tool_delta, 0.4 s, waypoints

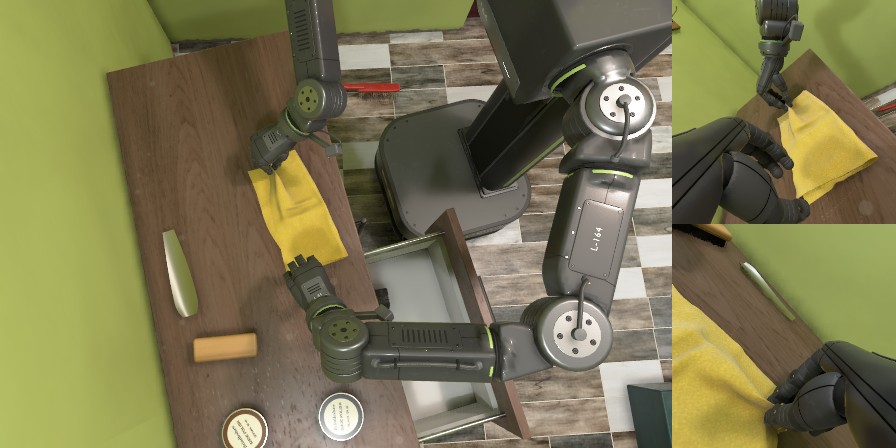R -120 892 312, -13 99 -6, -88 -14 -45, 0, tips 13 32 106, 18 43 106, 3 41 107, -11 38 102, -24 40 92. L -27 832 88, -7 99 13, 46 15 -88, 30, tips 13 -18 105, 18 -61 106, 3 -61 105, -11 -61 102, -23 -63 92. Camera 1719, 1 98 22, 100 -1 0

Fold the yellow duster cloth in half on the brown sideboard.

R500502486475501500501t501518493i498490496m501494497r500500500l500501500 L500500500500500500501t500500500i500500500m500500500l500500500
